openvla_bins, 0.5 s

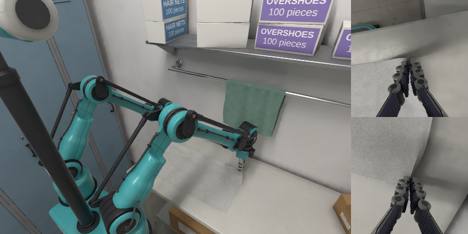R 337 270 1015, 6 83 56, 57 -49 66, 3. L -42 143 1245, 7 82 56, 56 -50 66, 3. Camera 868, -7 -83 -56

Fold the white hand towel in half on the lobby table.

85 137 63 128 128 128 12 85 138 63 128 128 128 12
